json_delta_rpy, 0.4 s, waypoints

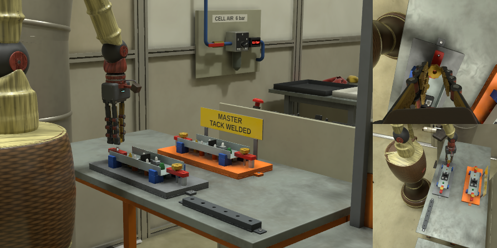R 405 167 99, 0 -1 -100, 83 55 0, 29. Base. Camera -263 -1592 530, 45 87 -20, 89 -46 0

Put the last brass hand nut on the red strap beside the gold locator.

{"arm": {"position": {"x": 1.0, "y": -0.3, "z": -10.9}, "grip": 0.16}}
